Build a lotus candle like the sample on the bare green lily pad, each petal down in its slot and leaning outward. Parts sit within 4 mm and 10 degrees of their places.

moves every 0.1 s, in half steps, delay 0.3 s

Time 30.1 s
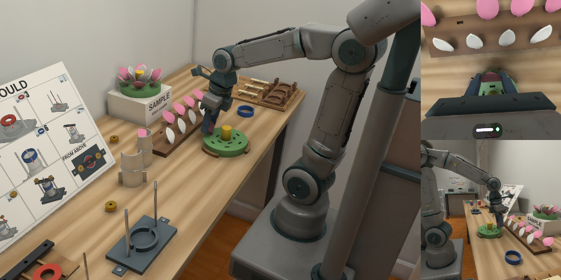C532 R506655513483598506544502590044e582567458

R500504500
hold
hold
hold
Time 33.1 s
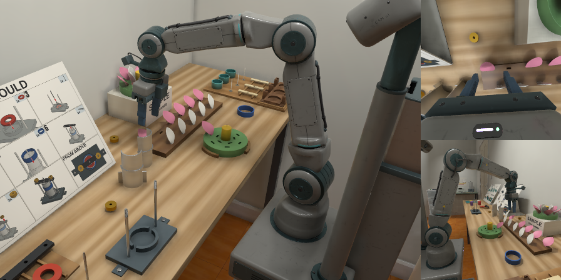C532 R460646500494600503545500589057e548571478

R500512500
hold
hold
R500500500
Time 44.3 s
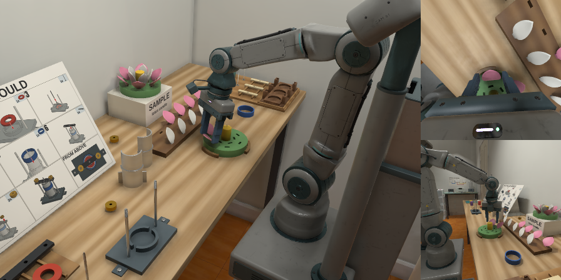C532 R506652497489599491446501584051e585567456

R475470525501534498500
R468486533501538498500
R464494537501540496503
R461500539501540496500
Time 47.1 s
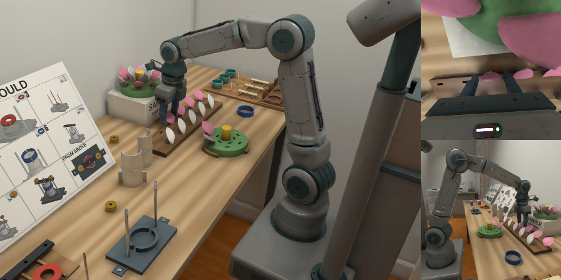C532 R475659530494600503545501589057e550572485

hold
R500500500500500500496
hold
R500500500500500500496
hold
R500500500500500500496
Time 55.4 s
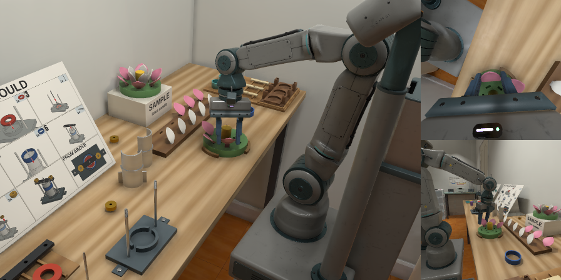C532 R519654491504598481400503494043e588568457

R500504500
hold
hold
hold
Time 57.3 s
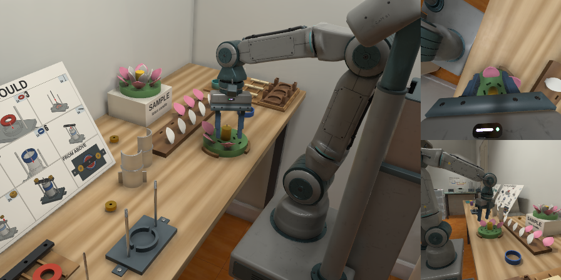C532 R519647491503598481400503497051e590568455

R479492526502538501500
R478498530503538499500
R477500532503538499500
R478502530503538499500
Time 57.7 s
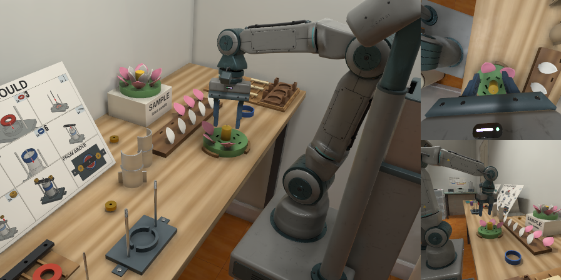C532 R516641494499598482402503520051e588568455

R478502530502538501500
R478500530502538501500
R479500532503538499503
R477500532503538499500
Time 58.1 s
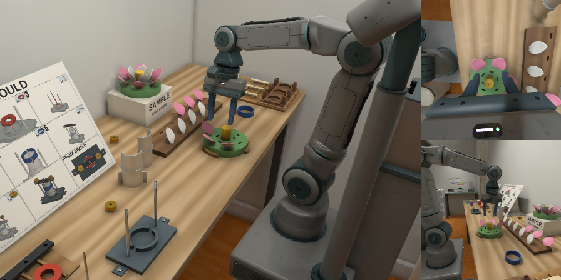C532 R512641501495599485411503546051e584567457

R475498531503538499500
R477498532503538499500
R477500532503538499500
R478502530503538499500
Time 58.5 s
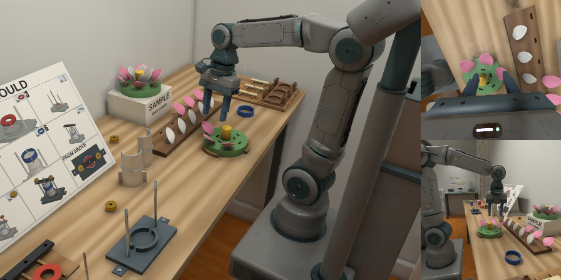C532 R507641508492599488427503568054e580567460

R478502530503538499500
R479500531503538499500
R479500531501538498500
R478500530501538498500
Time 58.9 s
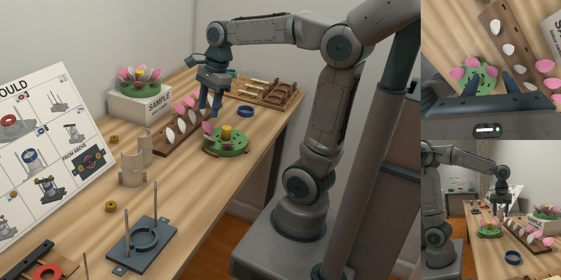C532 R503641514490599492448502585054e576567463

R478500530501538498500
R478498530503538499500
R478500530503538499503
R479500531501538498500
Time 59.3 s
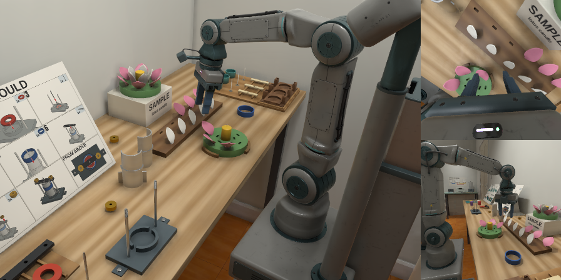C532 R499641521490599495473502596054e572567467

R479500531501538498500
R479500531501538498500
R478500530501538498500
R478502530501538498500
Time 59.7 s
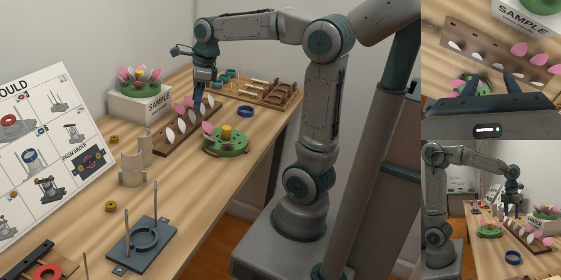C532 R495641527491600499500501600057e567567472

R477502532501538498500
R475502535501536498500
R471502540499530497500
R465514551498518499500
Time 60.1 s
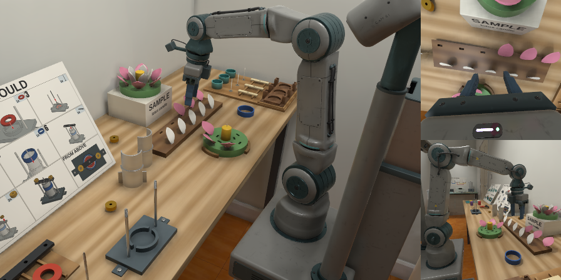C532 R490641533492600502527501596057e562568476

R460532558500508500500
R473552541
R490560513e486510525
R501558498
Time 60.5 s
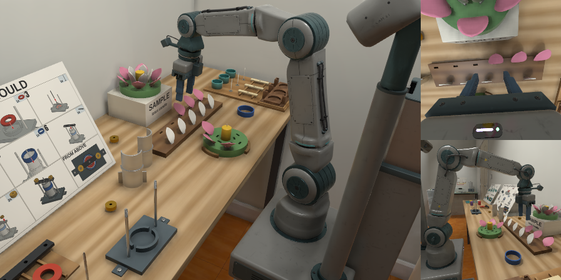C532 R484643542494600502544501590057e553571485

R500548500
R500532500
R502516501
R503508499
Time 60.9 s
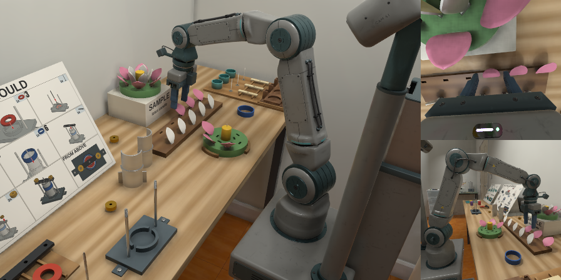C532 R482655546494600502545500589057e551573489

R500506500
R500504500
R501502498
hold
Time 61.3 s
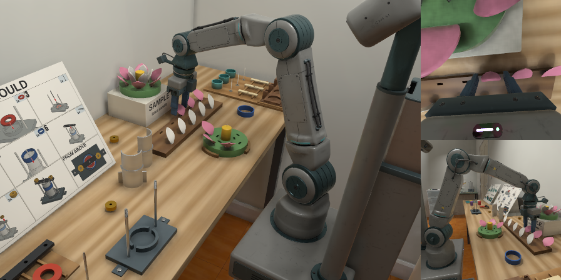C532 R482658546494600503545500589057e550573489

hold
hold
hold
hold
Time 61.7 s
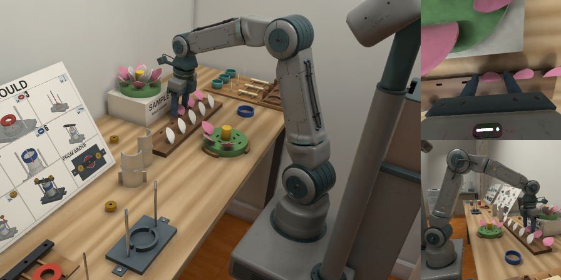C532 R482659545494600503545500589057e550573489

hold
R499500502
R499500502500500500496
hold
R500500500500500500496
R500500500500500500496
R500500500500500500496
R500500500500500500496
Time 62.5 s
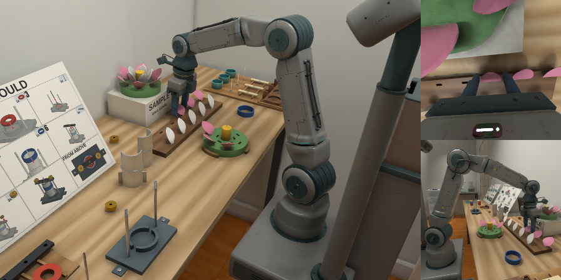C532 R482659546494600503545500589051e550573489

R500500500500500500496
R500500500500500500496
hold
hold
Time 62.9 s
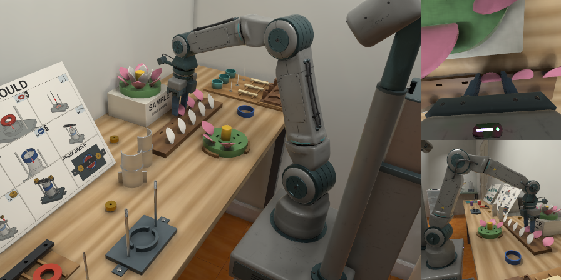C532 R482659546494600503545500589044e550573489

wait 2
R499494502
R499484502
R502470501
R502460501
R500446500
R501434498
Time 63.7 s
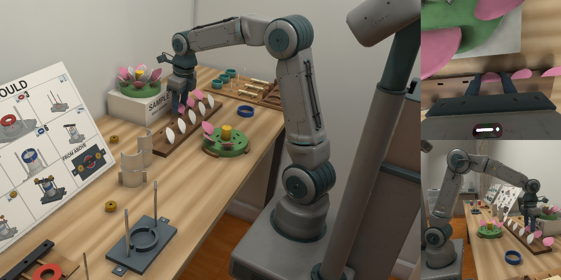C532 R482656546494600503545500589044e551573489

R511426487
R525432475
R538460463500508500500
R543486461500516500500
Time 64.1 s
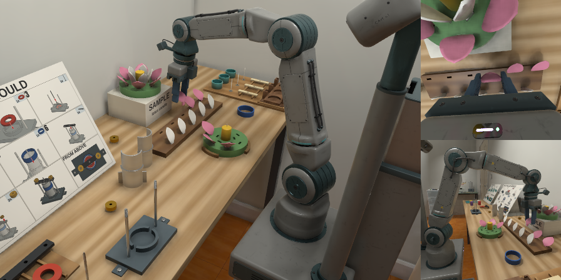C532 R483643545494600503545500589044e553572486

R536500469500526500500
R526500478500534500500
R522500483500538500500
R521498485500540500500
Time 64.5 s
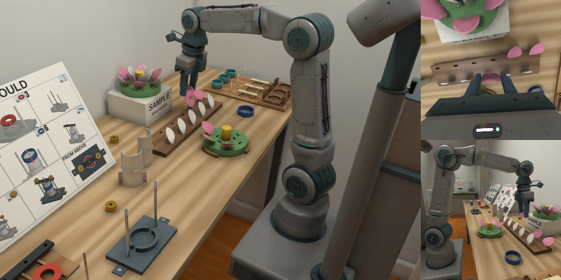C532 R491638538494600504554500584044e561569478

R521500485500540500500
R519500484502538501500
R521500485502538501500
R519500484501538503500
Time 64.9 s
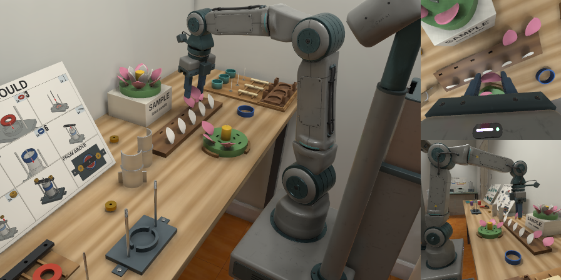C532 R495638534495600505575500566044e565568474

R519500484500538500500
R520498482500538500500
R520500482500538500500
R520500482502538501500
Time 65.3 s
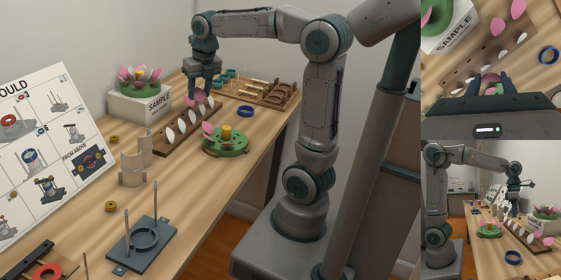C532 R499638530496600508590501543044e569567470

R520500482502538501500
R519500484500538500500
R521500485500538500500
R521500485501538498500
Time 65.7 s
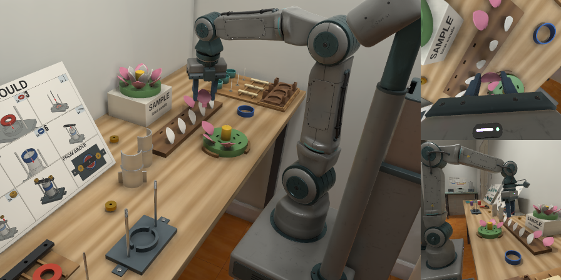C532 R503638526498600510599501517044e572567466

R522500483503538499500
R520500482500538500500
R520500482500540500500
R519500484500540500500
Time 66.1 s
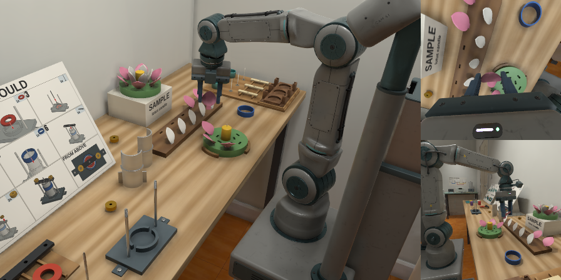C532 R507638523501599511599500490044e575567463

R522500483503538499500
R522500483503538499500
R522500483501538498500
R522500483500538500500
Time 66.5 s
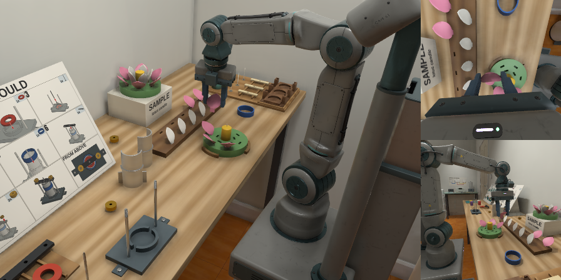C532 R511638519504599511593501462044e578567460

R522500481500538500500
R521500480501538498500
R520500482501538498500
R520500482501538498500
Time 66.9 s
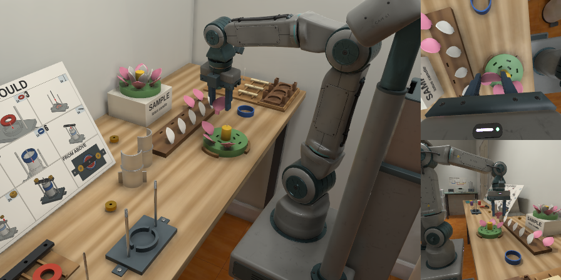C532 R516638515507599510579501439044e580567457

R522498483500538500500
R520498482501538498500
R521498480501538498500
R521500480501538498500
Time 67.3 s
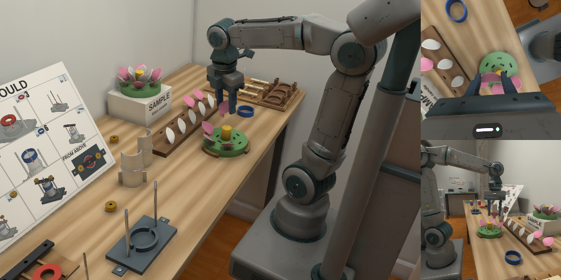C532 R520638511510599508559500420044e582567455

R521500480500540500500
R521500480500540500500
R520498482501538498500
R520500482499538497500
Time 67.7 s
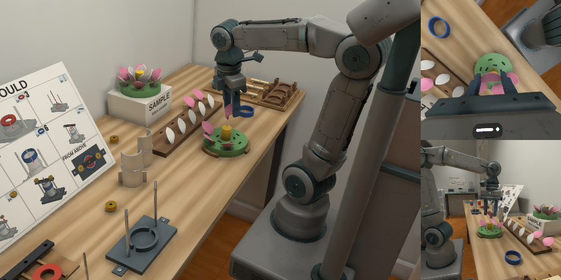C532 R524638507513599505535500406044e584568451

R518500481499538497500
R517500483501536498500
R511500487500522500500
R504500495500508500500
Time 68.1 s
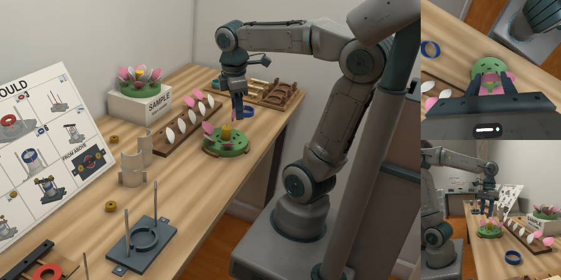C532 R527638503515599501508500400044e585569448

hold
hold
R509502493500516500500
R517504485500532500500
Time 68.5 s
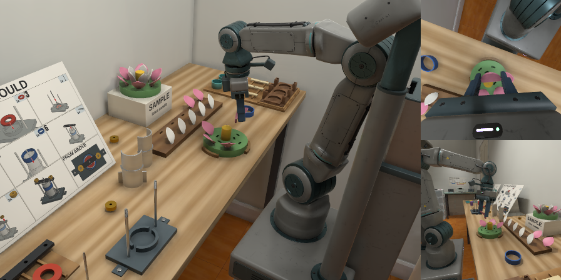C532 R529638501515599500498500400044e586569447

R517510483500538500500
R513516488499538497500
R508520490499536497500
R505524493500534500500
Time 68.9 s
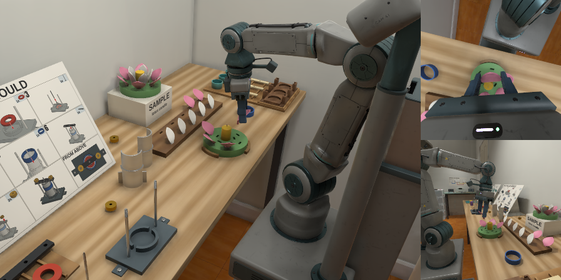C532 R531639499515599497480500402044e586570444

R503532497500524500500
R503540499500514500500
R500544500500506500500
R503540499
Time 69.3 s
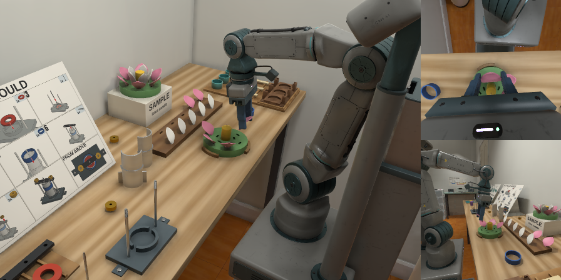C532 R532644498515599493458500409044e585570443

R502530501
R501516503
R499508502
R499504502
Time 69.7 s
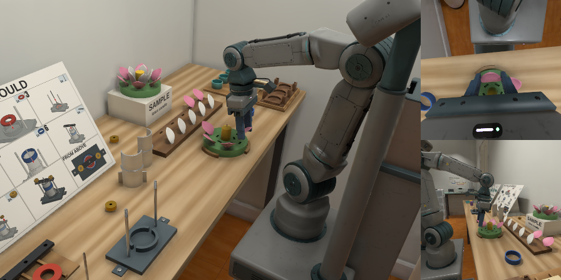C532 R532652498515599493456500410044e584569445

R500502500
hold
hold
R500500500
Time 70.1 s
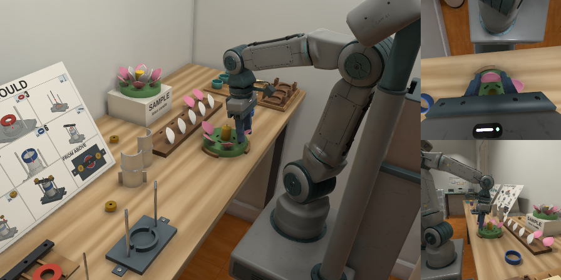C532 R532653498515599493456500410044e583569445

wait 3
R501502498
hold
R503502499
R502502501
hold
hold
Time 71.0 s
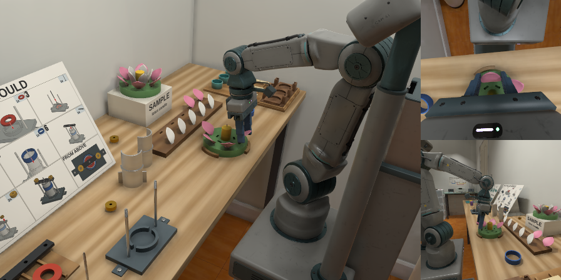C532 R532653498515599493456500410044e584569445

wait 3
R500502500
R500504500
R500506500
R500506500
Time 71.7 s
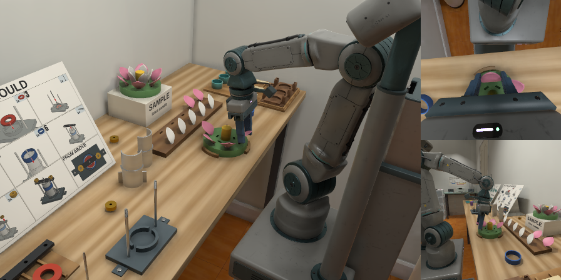C532 R533654498515599493456500410044e584569445

R500506500
R500506500
R500508500
R500508500
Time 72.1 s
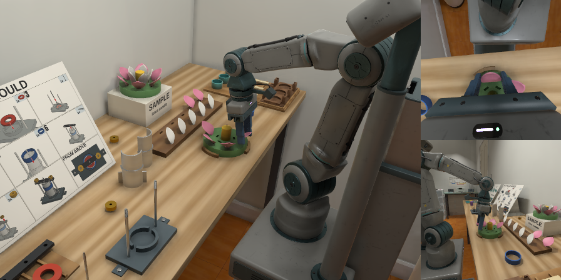C532 R533655498515599493456500410044e583569445

R500506500
hold
hold
hold
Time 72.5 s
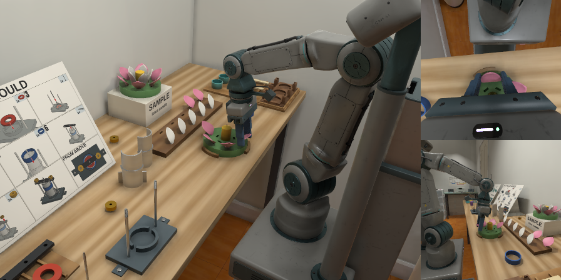C532 R533657498515599493456500410044e583569446

R500500500500500500514
R500500500500500500507
hold
hold
hold
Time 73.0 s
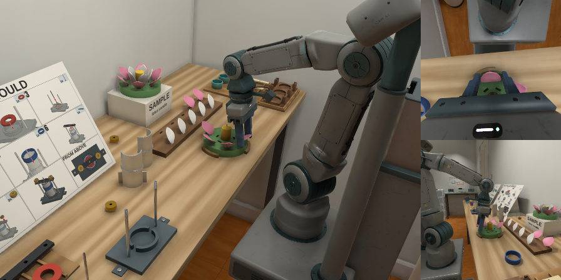C532 R533657498515599493456500410056e583569446

hold
R498492499
R498482499
R500468500
R503458499
R500454500500494500500
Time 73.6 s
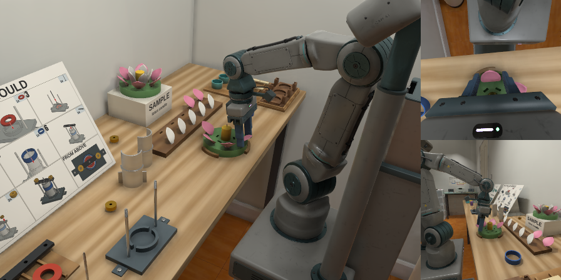C532 R532656498515599493456500410051e583569445

R499456502500486500500
R498462506500474500500
R496470509500466500500
R490480515500462500500
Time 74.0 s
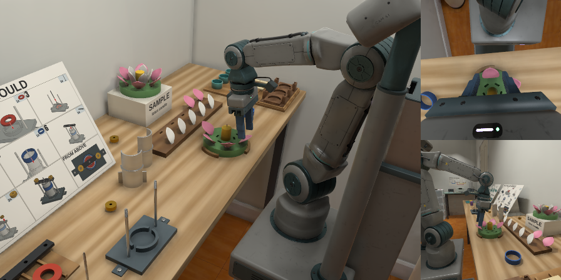C532 R532647498515599494458500409051e585570443

R488486521499462502500
R486492525499460502500
R484498524501460503500
R482500525502460501500
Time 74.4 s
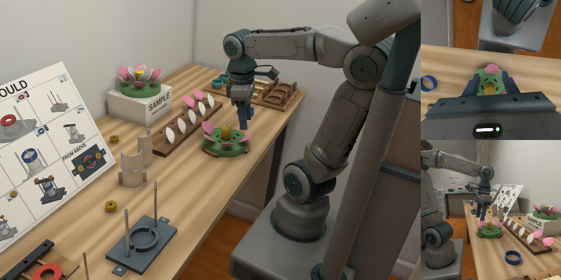C532 R531642500516599497481500402051e586569445

R484500524500462500500
R484500526499462502500
R484502526499462502500
R482500525499460502500
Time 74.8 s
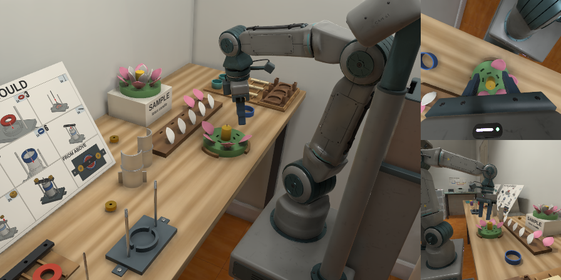C532 R528641505515599502510501400051e584568449

R481500527499460502500
R483500528499460502500
R483500528502462501503
R481500527500462500500
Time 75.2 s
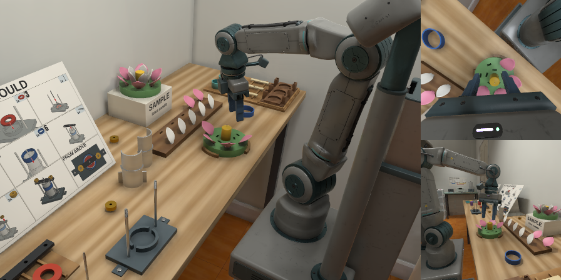C532 R525641510513599505537500407051e583568453

R482500525499462502500
R482500523499460502500
R482500523499460502500
R482500523499462502500
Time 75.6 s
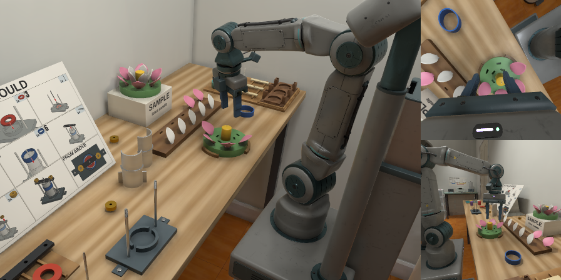C532 R522641516511599508561500421054e580567457

R482500525499462502500
R482500523500460500500
R482500525500460500500
R482500525499462502500
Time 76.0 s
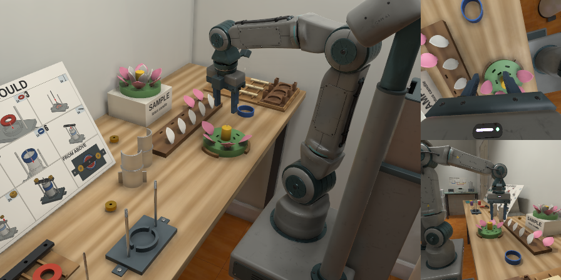C532 R518641521507599510580500441054e579567459

R482500525499462502500
R482500525500460500500
R482500523500460500500
R482500523498462499500
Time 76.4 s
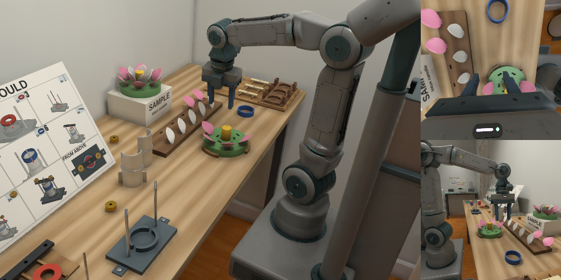C532 R515641526503599511594501466054e576567463

R482500523498462499500
R481500522497462501500
R481500522499460502500
R481500522500460500500
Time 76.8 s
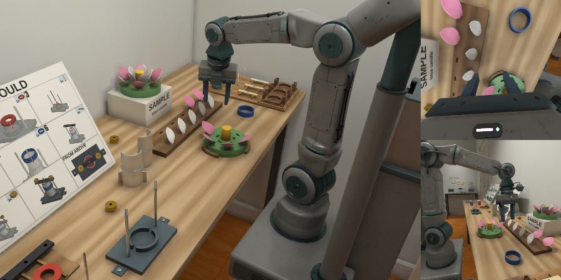C532 R511641531501599510600500493054e573567466

R481500522500462500500
R482500523498462499500
R485500522498462499503
R485500522500460500500
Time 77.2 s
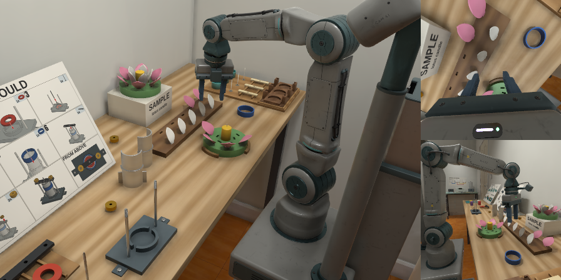C532 R507641536498600509598500521054e570567470

R484500524500460500500
R484500524498462499500
R482502525498462499500
R482502523500460500500
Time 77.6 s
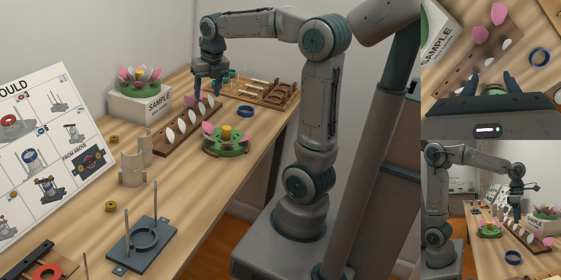C532 R504641541495600508588500548057e566568474

R482500523500460500500
R481500521500462500500
R483500521500464500500
R489502513500476500500
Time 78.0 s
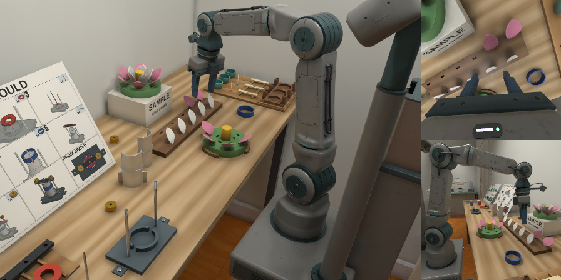C532 R500641546494600505571501570057e562569479

R496500505
hold
hold
R492500514500488500500
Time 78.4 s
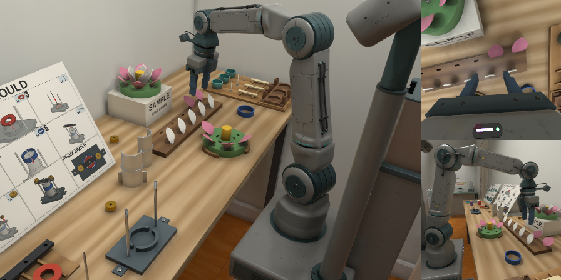C532 R497642550494600503555501584057e560569482

R482502529500476500500
R466516549499480497500
R459530557
R469550541500498500500
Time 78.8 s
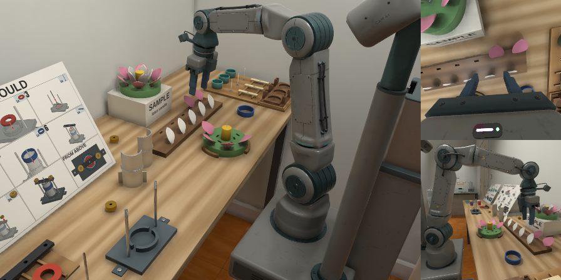C532 R496641552493600503550501586057e558570485

R489562517
R500560500
R500550500
R500530500
